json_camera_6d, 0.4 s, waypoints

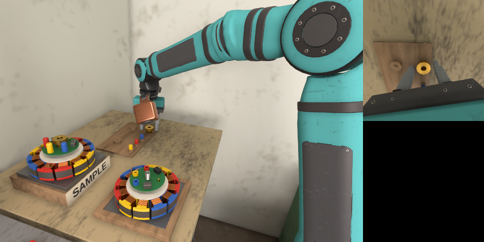R -127 23 834, -6 91 41, 100 7 -1, 48. Base. Camera 408, 6 -91 -42
{"arm": {"position": [-0.127, 0.023, 0.834], "rotation": [0.042, -0.412, 0.910, 0.997, 0.069, -0.015], "gripper": 0.048}, "base": [0.000, 0.000, 0.000]}

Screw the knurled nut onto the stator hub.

{"arm": {"position": [-0.127, 0.024, 0.834], "rotation": [0.042, -0.412, 0.910, 0.997, 0.072, -0.014], "gripper": 0.000}, "base": [0.000, 0.000, 0.000]}
